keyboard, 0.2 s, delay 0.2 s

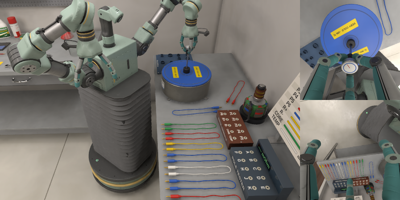R -229 474 759, 0 100 0, 63 0 78, 142, tips 0 -82 147, 71 41 147, -71 41 147. L 204 591 1181, 1 100 3, 5 3 -100, 15, tips 0 14 146, 12 -8 145, -15 -9 147. Base. Camera 1707, -2 63 78, 100 2 0

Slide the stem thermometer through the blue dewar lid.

L> f1 x14 thumb 0 3 3 index 5 -3 4 middle -4 -2 4
